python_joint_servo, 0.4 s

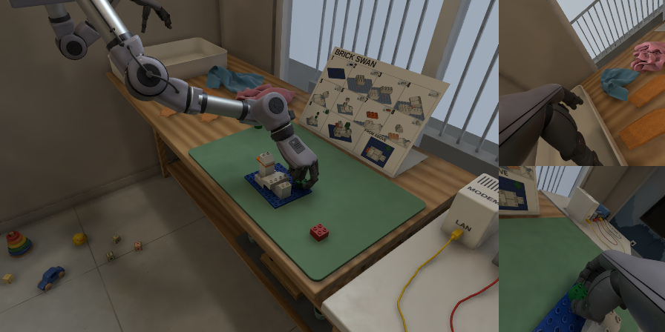R joints 10 32 55 -6 -55 77, 418 -662 40, 1 -2 -100, 22 -97 2, 24, tips 15 27 124, 22 67 125, 5 66 125, -12 42 56, -28 40 51. L joints -1 3 135 3 -97 3, 414 279 262, 0 0 -100, -100 0 0, 96, tips 15 12 123, 26 -105 124, 5 -106 125, -16 -106 122, -40 -102 103. Torso joints 545. Base. Camera -115 -1176 631, 46 66 -60, 82 -57 -1
right.servo_j([0.170, 0.555, 0.963, -0.107, -0.962, 1.352])
right.gripper.move(0.024)
right.move_thumb(0.015, 0.027, 0.124)
right.move_index(0.022, 0.067, 0.125)
right.move_middle(0.005, 0.066, 0.125)
right.move_ring(-0.012, 0.042, 0.056)
right.move_little(-0.028, 0.040, 0.051)
left.servo_j([-0.017, 0.059, 2.355, 0.046, -1.691, 0.045])
left.gripper.move(0.096)
left.move_thumb(0.015, 0.012, 0.123)
left.move_index(0.026, -0.105, 0.124)
left.move_middle(0.005, -0.106, 0.125)
left.move_ring(-0.016, -0.106, 0.122)
left.move_little(-0.040, -0.102, 0.103)
torso.move(0.545)
base.move(0.000, 0.000, 0.000)

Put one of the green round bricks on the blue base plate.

right.servo_j([0.175, 0.549, 0.941, -0.115, -0.946, 1.356])
right.gripper.move(0.008)
right.move_thumb(0.021, 0.069, 0.104)
right.move_index(0.020, 0.043, 0.117)
right.move_middle(0.005, 0.044, 0.115)
right.move_ring(-0.012, 0.043, 0.056)
left.servo_j([-0.017, 0.061, 2.356, 0.047, -1.692, 0.046])
